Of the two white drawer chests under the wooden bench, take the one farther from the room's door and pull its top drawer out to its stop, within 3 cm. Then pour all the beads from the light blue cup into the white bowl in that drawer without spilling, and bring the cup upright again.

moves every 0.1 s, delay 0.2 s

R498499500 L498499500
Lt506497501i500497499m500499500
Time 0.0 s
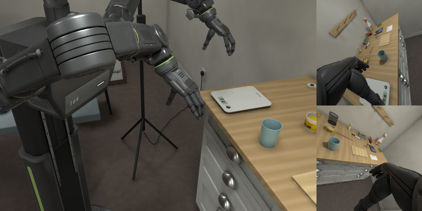C533 R519610424500600500587500451081t513490603i518589604m503589605r489590602l476588586e468544369 L555604510500600500413500549081t513510603i518411604m503410605r489410602l476412586e476558568

Lt531478501i501492497m500492499r500497499
Lt549452489i503479488m500478494r499490496l498496498
R499500499 Lt544430472i504473481m500472489r497477487l495492494
Lt511424460i504476481m500474486r496474483l492487488
Lt490444468i502486486m500481486r497483488l492488488
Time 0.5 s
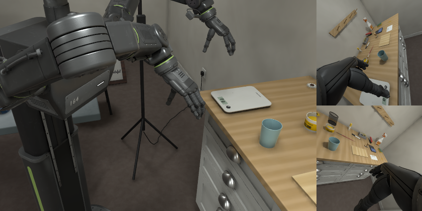C533 R519610424500600500587500451081t513490603i518589604m503589605r489590602l476588586e468544369 L555604510500600500413500549073t552482601i519398598m503396603r489404600l476411585e475558568

Lt483469481i501497496m500492493r498491493l495493493
Lt493490493i500501501r499496497
Lt496497499i499517510m501510507r500502501l499500500
Lt501502502i498535509m501530512r502519510l500507504
